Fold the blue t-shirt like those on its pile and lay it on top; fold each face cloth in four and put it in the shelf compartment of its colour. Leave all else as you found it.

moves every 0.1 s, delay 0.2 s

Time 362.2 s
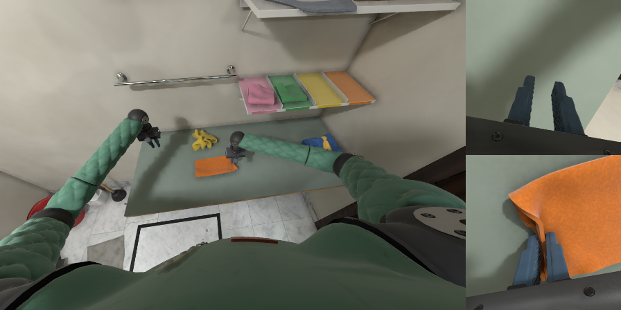C555 R501710383489599498402488483008e620636330 L386684394499600500403499476022e351639272 E491554

R500482498500500503500
R498480498500500503497
R496478498499500504500
R495480498499500504500
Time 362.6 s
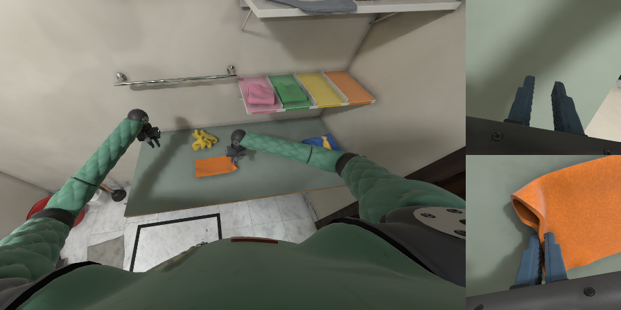C555 R501705382486599498403485483005e622635329 L386684393499600500403499476022e351638272 E491554

R497487498500500503500
R499495499
hold
hold
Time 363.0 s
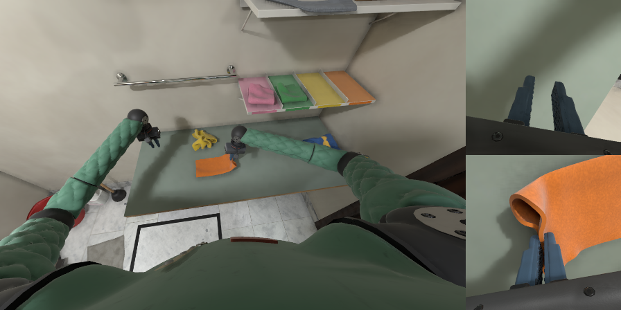C555 R499699382481598497403481483005e623634330 L386684393499600500403499476022e351638272 E491554

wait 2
R496491498500500498500
R490484498500500496500
R482479496501500494500e476495520
R478479494501499492500
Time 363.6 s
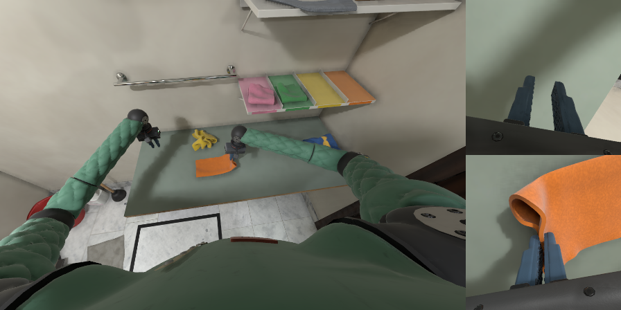C555 R497697382483599497403483483005e621633332 L386683393499600500403499476022e350638272 E491554

R474480493501499491500
R473483494501500492500
R472487494502500492500
R472491494502500492500
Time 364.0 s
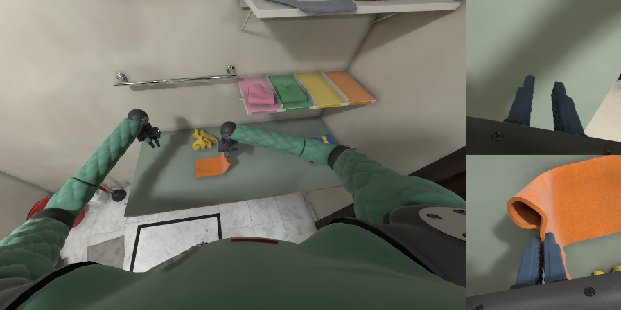C555 R488689380494600498402494482005e609632339 L386684393499600500403499476022e351638272 E491554

R473495494502500492500
R476498494501500493500
R480498495501500495500
R486499496501500497500
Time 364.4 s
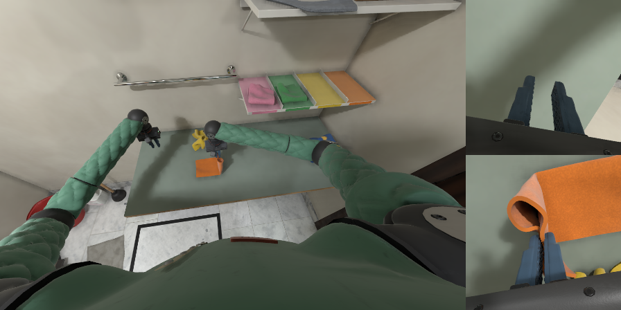C555 R476687377505600501402505482005e595633345 L386684393499600500403499476022e351638272 E491554

R494499497501500498500
hold
R501498499
hold
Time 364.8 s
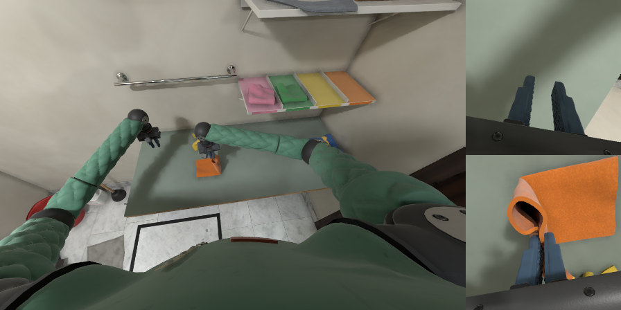C555 R471687376509600502402510482005e590633346 L387684393499600500403499476022e351638272 E491554

hold
R501499500
hold
R502500500
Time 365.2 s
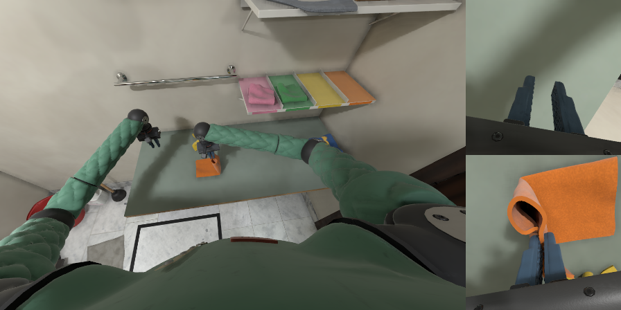C555 R471687376509600502402509482005e589633346 L387684393499600500403499476022e351638272 E491554

hold
hold
hold
hold
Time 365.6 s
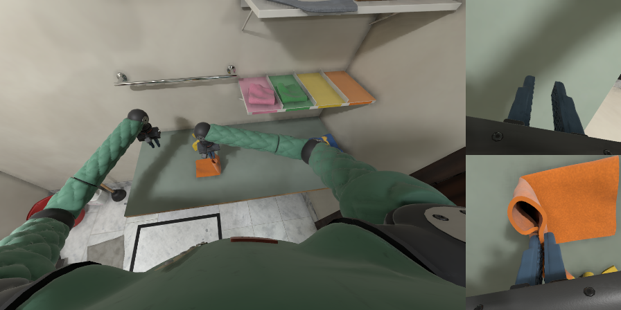C555 R471687377509600502402509482005e590633346 L387684393499600500403499476022e351638272 E491554

R492501497501500498500e485498505
R483504494501500495500e473500507
R474508491501500493500e460502507
R470512491502500492500
R471515493502500491500
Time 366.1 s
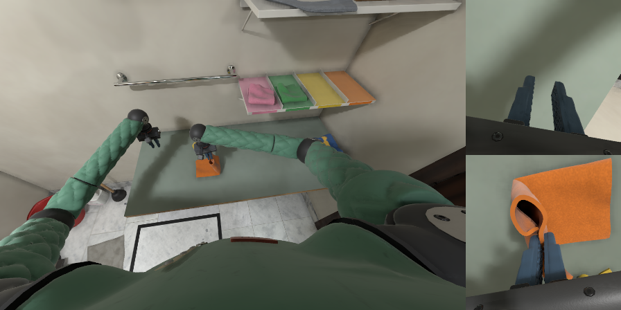C555 R465689375515599503403515482005e581634348 L386684393499600500403499476022e351638272 E491554

R475520494502500491500
R480522496502500492500
R486522497502500493500
R492518498502500494500
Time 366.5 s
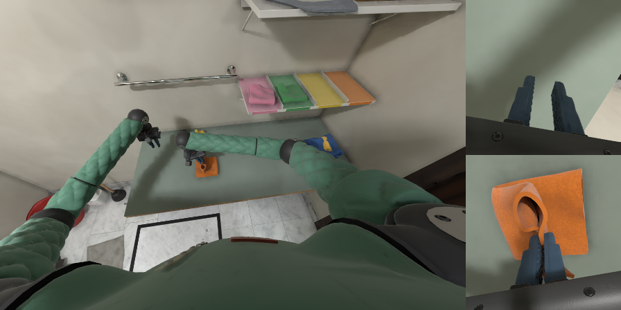C555 R455697372526596505405526483005e568635348 L387684393499600500403499476022e352638272 E491554

R495514497502500496500
R498506498501500498500
R500501499
hold
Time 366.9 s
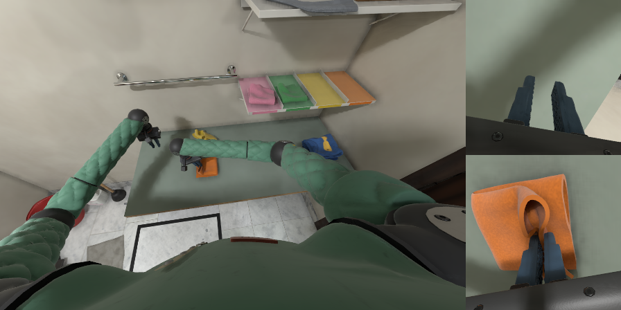C555 R452704372533594507407534483005e558637347 L387684393499600500403499476022e352639272 E491554

hold
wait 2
R500498498
hold
hold
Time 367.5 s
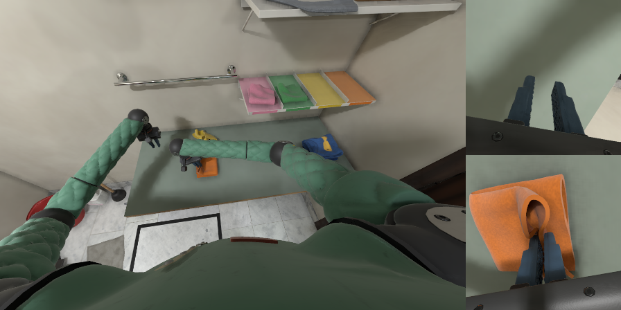C555 R451704372533594507407534483005e557637347 L387684393499600500403499476022e352639272 E491554

hold
R499500499499500499500
R497501499
R497500499499500500500
R500499499
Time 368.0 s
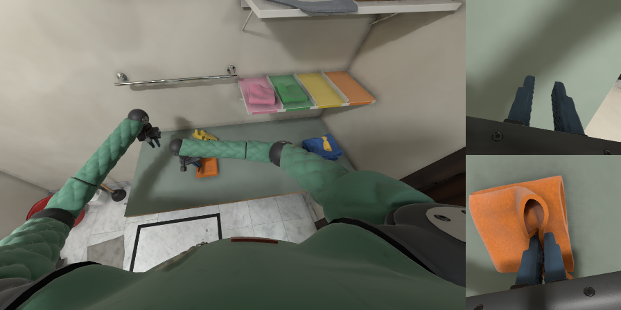C555 R450705372534594506408534483005e556637346 L387684393499600500403499476022e352639272 E491554

hold
hold
R501499499500500500519
hold
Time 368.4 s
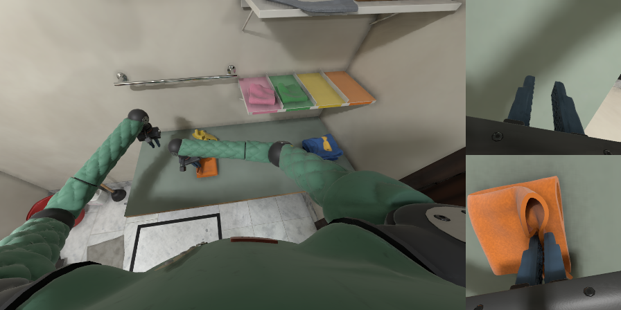C555 R450705371533594506407534483005e556637346 L387684393499600500403499476022e352639272 E491554

hold
hold
hold
hold
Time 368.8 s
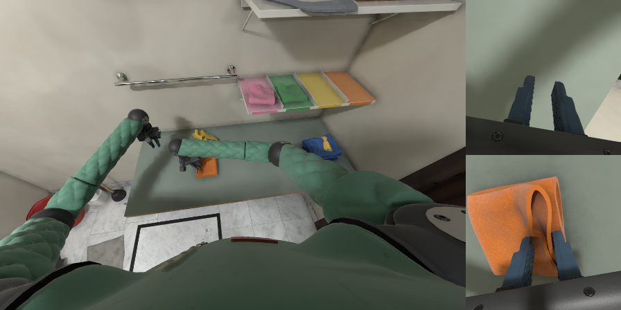C555 R450705371533594505408534483024e556637346 L387684393499600500403499476022e352639272 E491554

hold
R494493498501501500500e488496503
R487487497501503501500e485495503
R484478496500502507500
R488472496498501513500
R502469498497500517500
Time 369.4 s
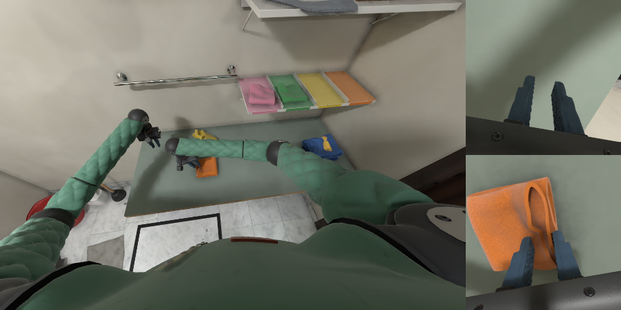C555 R446700371530595505406531485024e554636347 L387684393500600500403500476022e352638272 E491554

R516472502497500518500
R525484505498500516500
R527495505498500514500
R529501505498500512500e541504491
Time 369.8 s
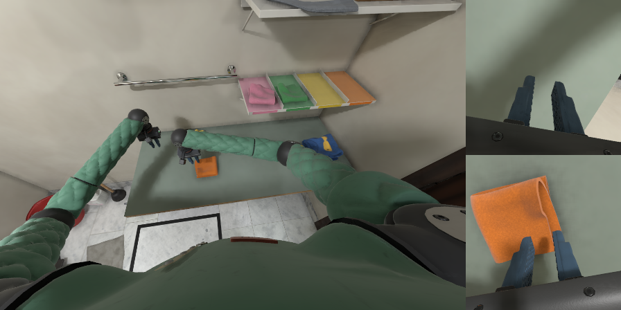C555 R448690371509600502402510485024e565637347 L387684393499600500403499476022e352639272 E491554

R532503506498500511500e543502490
R533505506498500510500
R532507505498500509500
R526508503499500507500
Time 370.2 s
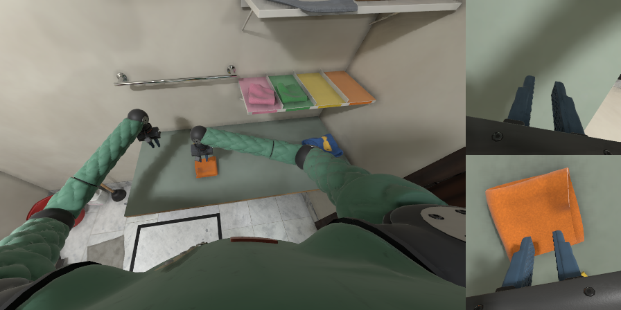C555 R460691374492600499401492485024e584639343 L387684393499600500403499476022e351639272 E491554

R520507503500500505500
R510503501500500503500
hold
hold
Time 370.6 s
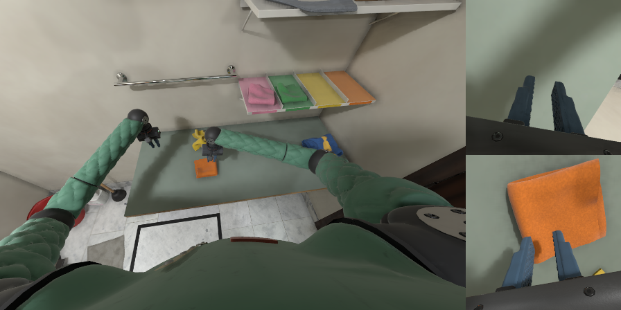C555 R469695376483599498403483485024e598640337 L386684393499600500403499476022e351639272 E491554

hold
R500499498500504500532
R499499496500508499500
R497499495499513499500
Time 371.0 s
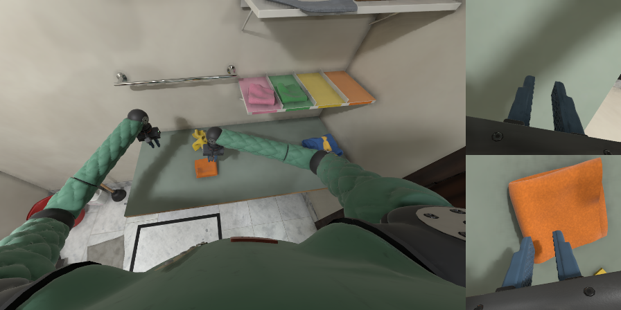C555 R469695376483598498402483487031e599641336 L386684393499600500403499476022e351638272 E491554

R496499494499515499500
R496499494500517499500
R496498494500517499500e490508496
R496498494500517499500e490507496
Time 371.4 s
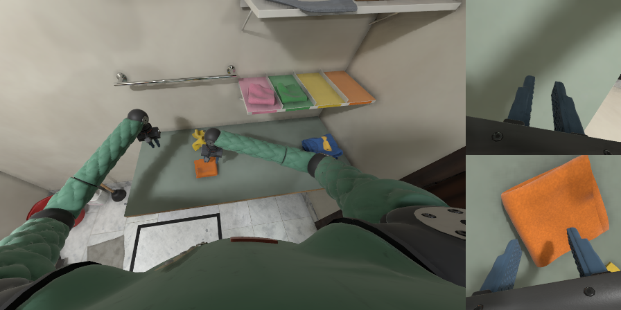C555 R468695374484599500401484504056e597643335 L386684393499600500403499476022e351638272 E491554

R497499494500516499500
R497499493500516499500
R497499494500517499500
R497499494500517499500
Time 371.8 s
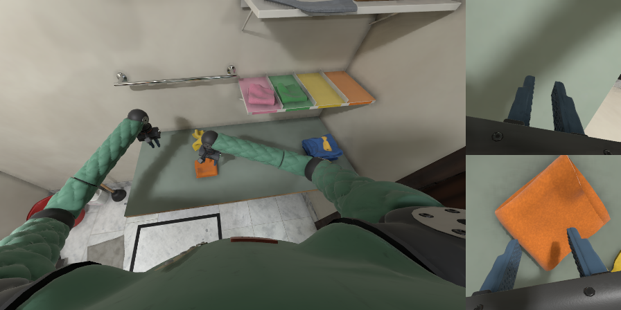C555 R466695372486599503405486528056e595647332 L386684393499600500403499476022e351639272 E491554

R498499494500517498500
R498498494500516499500
R498499494500516499500e488508495
R498500494500516499500e488508495
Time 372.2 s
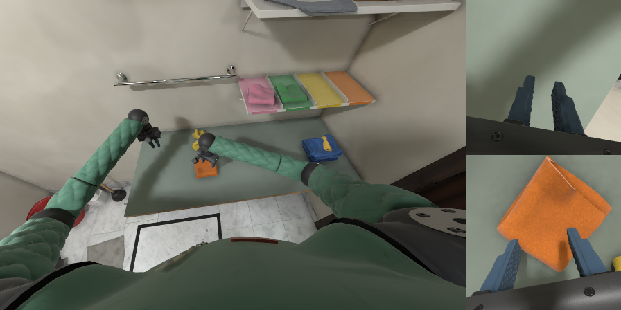C555 R465695370489599506416488553056e590652327 L387684393499600500403499476022e351639272 E491554

R498499495500517499500e488508494
R498499494500517500500
R499500494501517501500
R499502493501516501500
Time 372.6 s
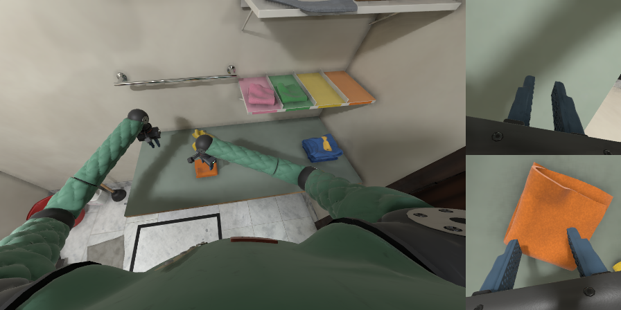C555 R464695368492599508429489569056e588655325 L387684393499600500403499476022e351639272 E491554

R498503494501517501500
R498503494502517500500
R498504494502517500500e489509490
R498505494501516501500
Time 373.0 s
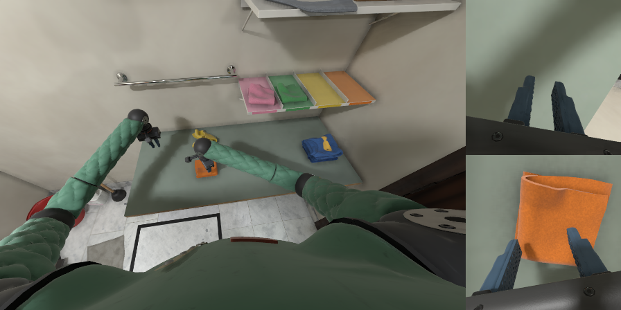C555 R463697365494599511450487586056e584661318 L387684393499600500403499476022e351639272 E491554

R499506496501516501500
R500506496501515500500
R499505496501514500500
R499503496501511500500
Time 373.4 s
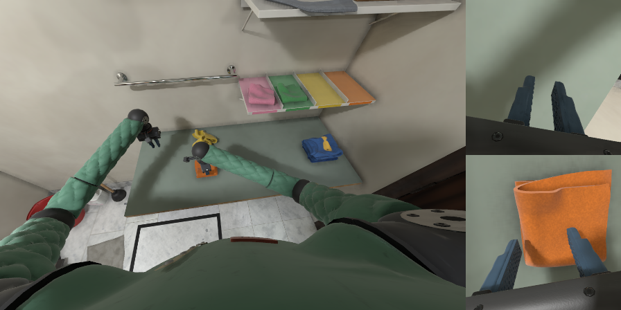C555 R462699364496599514471485595056e581665312 L387684393499600500403499476022e351639272 E491554

R500503497501508500500
hold
hold
hold
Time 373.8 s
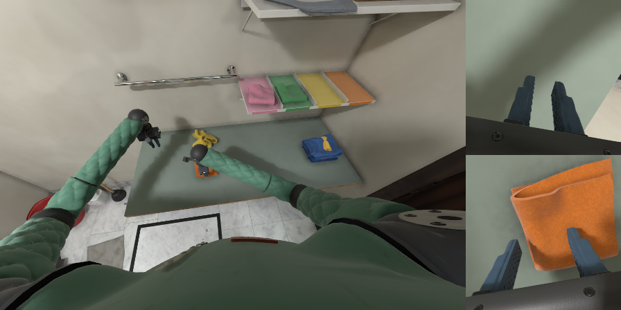C555 R461701363498599515483485597056e579667309 L387684394499600500403499476022e351639272 E491554

R501504500500501501500e499499503
R501510500
R501513500
R501512499
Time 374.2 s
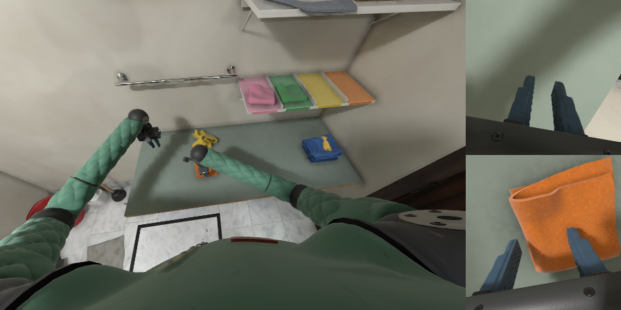C555 R461702363497599515484484597056e579667309 L387684394499600500403499476022e351638272 E491554

R501512499
R501512498
R501507499
R501502499
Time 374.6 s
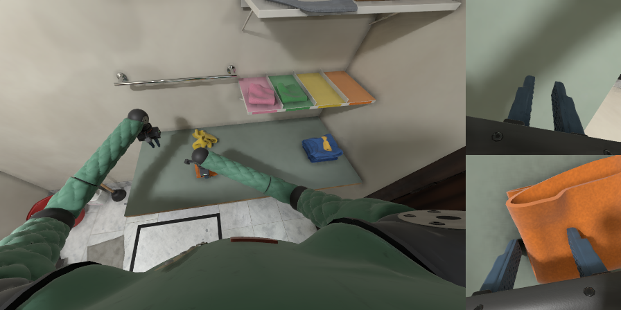C555 R461709363497599515484485598056e579668307 L387684394499600500403499476022e351639272 E491554

R501501499500501500500
hold
hold
R501500501500500500460
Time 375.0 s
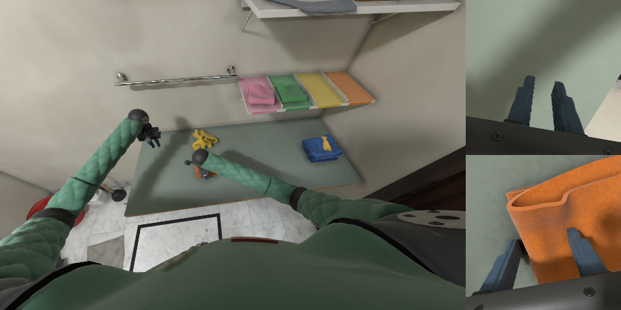C555 R461709363497599516485484598056e579669307 L387684394499600500403499476022e351639273 E491554

R501500503500500500460
R501500503499500500460
R501500501499500500490
R501501499499500500493
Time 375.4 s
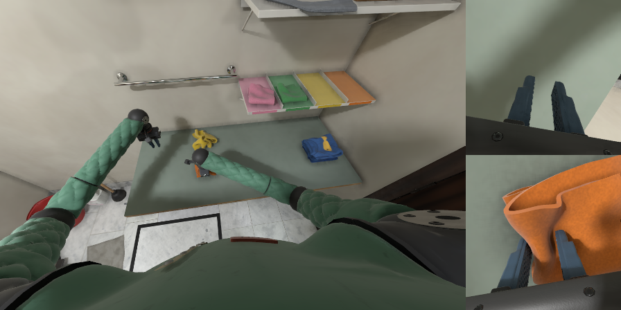C555 R461709365497599517485483597019e579669307 L387684394499600500403499476022e351639273 E491554

R501500499499500500493
R501500499499500500490
R501499500499500500490
R501499499499500500495
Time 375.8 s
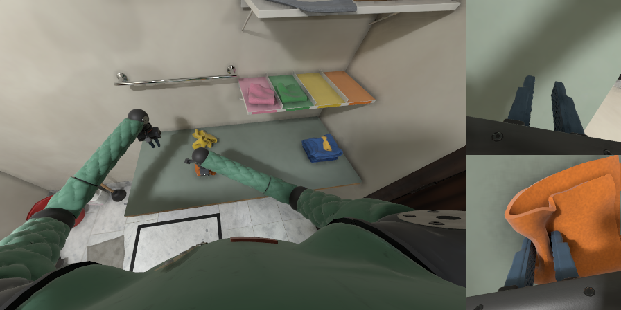C555 R461708365497599516485484598011e579668308 L387684394499600500403499476022e351639273 E491554

R501497499500500500494
R501495499500499500495e498497506
R501494499500499500495e498496507
R501494499500500500495
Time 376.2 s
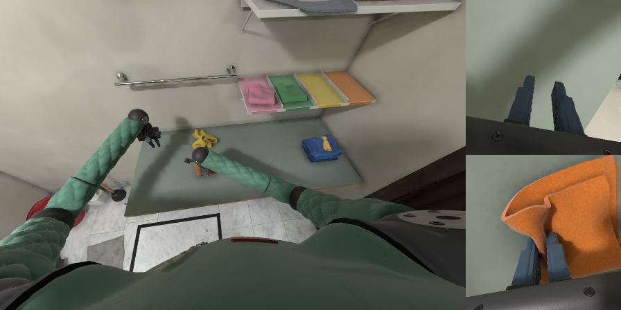C555 R461708365497599516485484598010e579668307 L387684394499600500403499476022e351639272 E491554

hold
hold
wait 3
R501490502502500500500
R501480506504500501500
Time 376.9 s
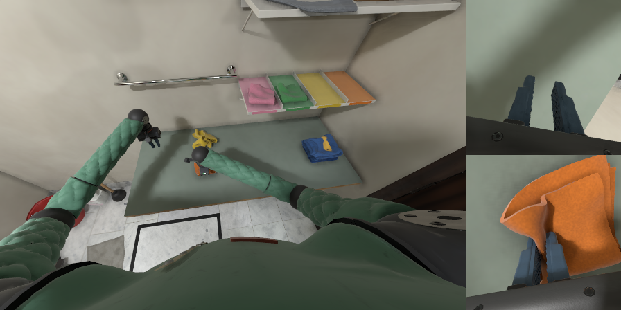C555 R461706365497599516485484598009e579668308 L387684394499600500403499476022e351639272 E491554

R500470508505500501500
R499464509507500501500e498492515
R499459511509500501500e499490517
R501459511509500502500e500490516
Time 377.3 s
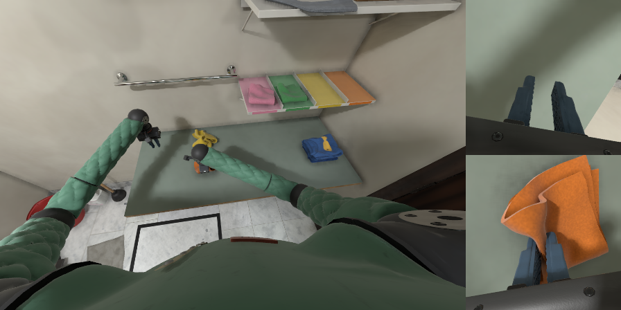C555 R461698367496598521485479597008e579666312 L387684393499600500403499476022e351639272 E491554

R501459511510500502500e499491515
R500459511510500502500e498490515
R500460510511500501500e498490515
R503459510512500502500e501489515
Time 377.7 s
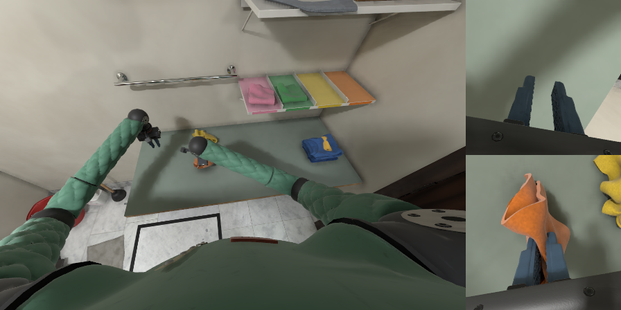C555 R461681372494594534486466593008e580662317 L387684393499600500403499476022e351638272 E491554

R506460508512500502500e505490514
R509460508512500502500e507489513
R511461508512501502500e509489512
R514462507513501502500e512489511
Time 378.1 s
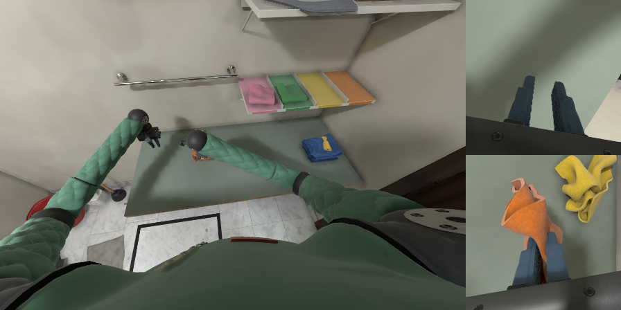C555 R462664376491587548487451586008e583658323 L387684393499600500403499476022e351638272 E491554

R516461507513500502500e515488511
R519463507513500502500e517488509
R519465506512500502500e517489508
R518469504510500501500e516490507
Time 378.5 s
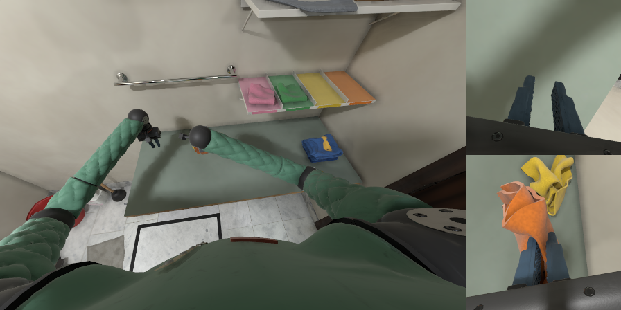C555 R468649379489577562489437577008e589653326 L387684393499600500403499476022e351638272 E491554

R515474503508500501500e513491506
R512481503506500501500
R507490501504500501500
hold
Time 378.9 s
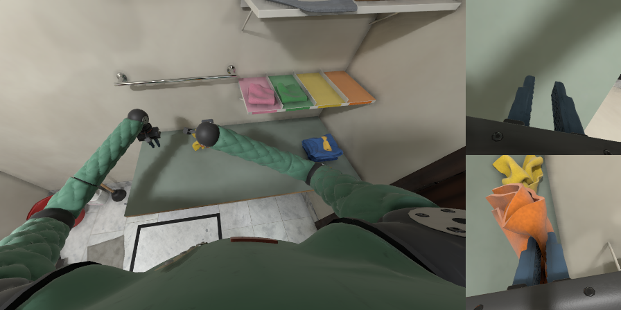C555 R474638381488569572490427568008e595650328 L386684393499600500403499476022e351639272 E491554

hold
R501499500501500500500
hold
hold
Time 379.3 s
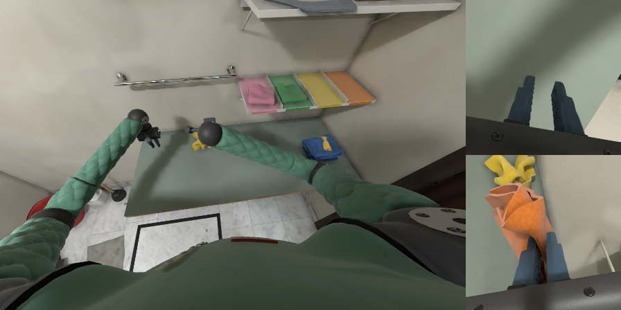C555 R475636382487567573490426566008e596650328 L386684393499600500403499476022e351639272 E491554

hold
hold
hold
hold
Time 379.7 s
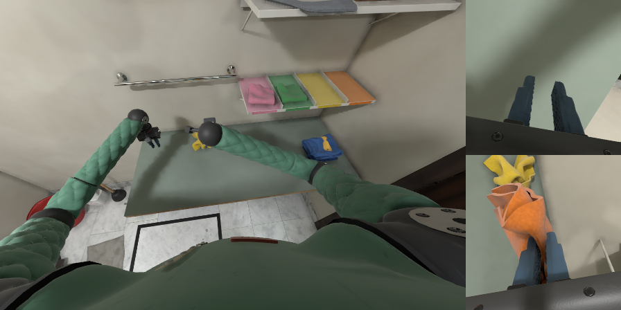C555 R475636382487567573490426566008e596650328 L386684393499600500403499476022e351639272 E491554

hold
hold
hold
hold
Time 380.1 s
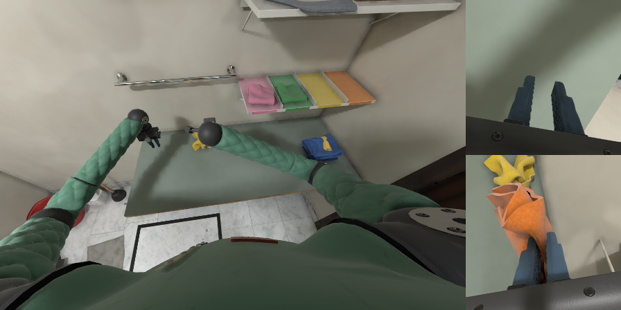C555 R475636382487567573490426566008e596650328 L386684393499600500403499476022e351639272 E491554

hold
hold
hold
R505484500503500501500 L508498502501497500518
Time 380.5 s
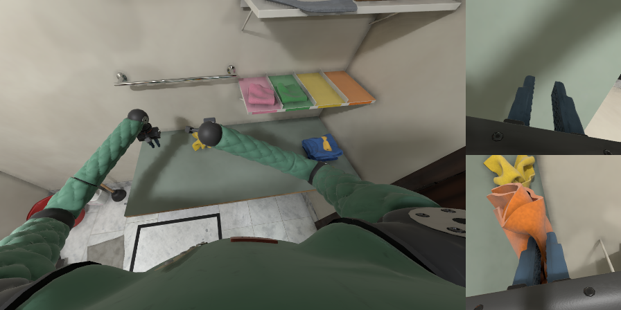C555 R475636382487567573490426566008e596650328 L386684393499600500403499476022e351639272 E491554

R509469501506500501500e502490510 L516499504501493499500
R513455504508500501500e505484516 L523499505501489499500
R515449506510501501500e506481518 L526500505500487500500
R516446509511500502500e507480517 L529500506501487500500
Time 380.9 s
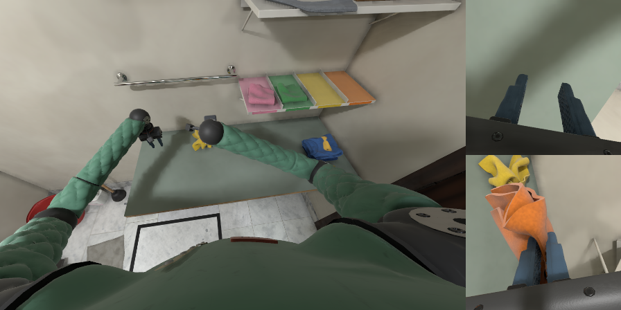C555 R476630382487564575491423564008e597648330 L390684395500600501404500471040e353640273 E491554

R518446510511500502500e510479516 L529499507501486500500
R520450510511500502500e513480513 L529499506501486499500
R521454509511500502500e516480510 L528500506501487499500
R522458508511500502500e520482507 L527502506501487500500
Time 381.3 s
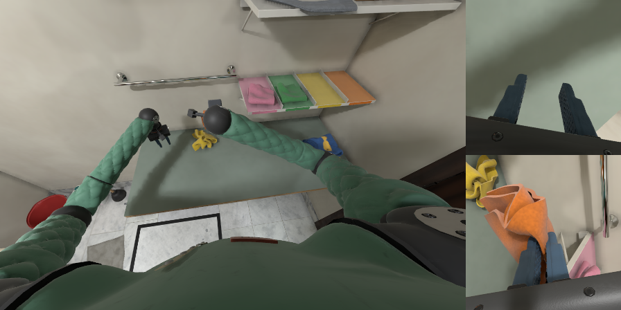C555 R482609386486553583492415553008e600640337 L400684397500600502412501453040e361645277 E491554

R525463509511500501500e523482503 L526501507501486500500
R527468509510500501500e527484499 L525501506501486500500
R530471509508500502500e531485496 L524502506501486499500
R533474509506500501500e533485494 L524505506501487499500
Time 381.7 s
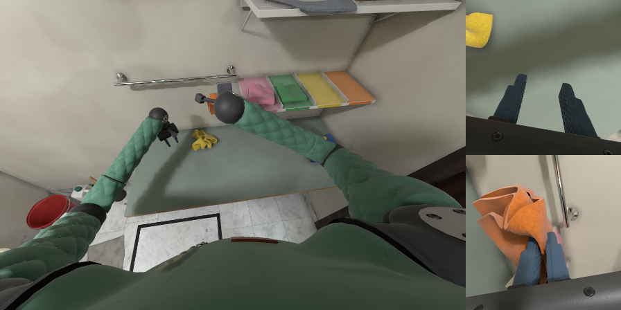C555 R491592390485540590494408540008e608632340 L411685400501600503422502437040e369650280 E491554

R537476509504500501500e536483491 L525508506501487499500
R539479509503500501500e538483487 L525510506501487499500
R541480509503500500500e540482485 L524512506501487499500
R543483510503500500500e543481481 L522515505501487499500
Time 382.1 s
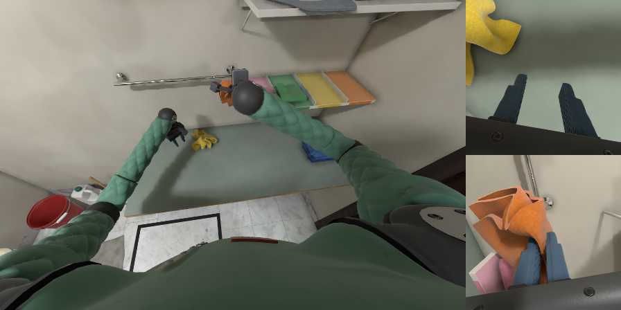C555 R504582394484532593496405532008e621625338 L421688403502600504436504423040e378654283 E491554

R546486511503500501500e547479475 L521518505501487499500
R544490510503500501500e544480472 L518517506501488499500
R541491509e540482472 L518517506501489499500
R532494508502500500500e530486477 L514512504501492500500
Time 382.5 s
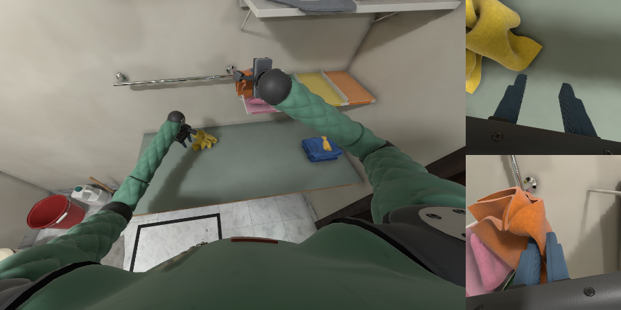C555 R524575400484529594497404529008e645615327 L431695406502600505454506411040e390660285 E491554

R522497506e520490484 L509509502500494500500
R510499503 L504504501
hold
R498498499
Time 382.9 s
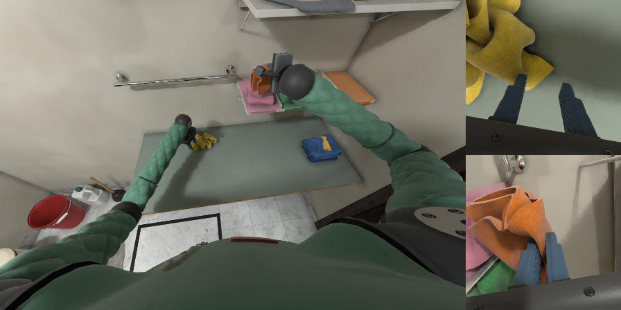C555 R536573403484528595497404527008e654610320 L436701409502600506465506407040e394662286 E491554

hold
hold
hold
L499499499
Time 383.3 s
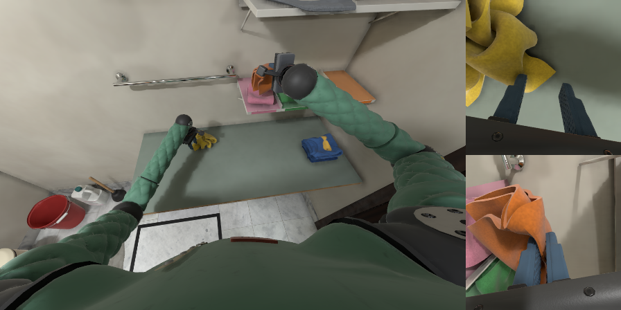C555 R537574404484528595497404527008e655610319 L436701409502600506465506407040e395662286 E491554

R498497498 L498499499
hold
hold
hold
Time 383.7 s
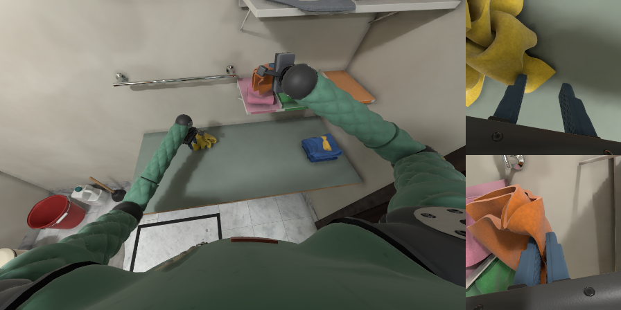C555 R536573403484528595497404527008e654610320 L435701409502600506464506407040e394662286 E491554

hold
Re494509499
Re486522498
Re480532496
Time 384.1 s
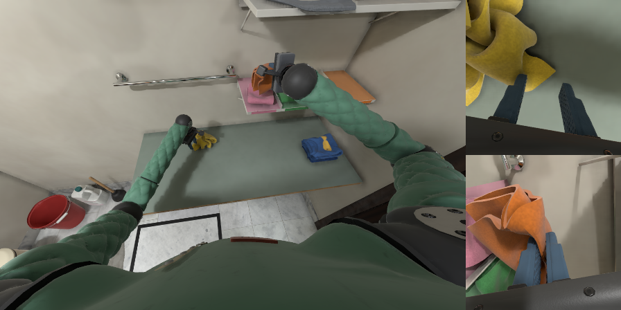C555 R536573403484528595497404527008e654610320 L435701409502600506465506407040e394662285 E491554

R498499499e477535496
Re475535495
Re472537495
Re471536494
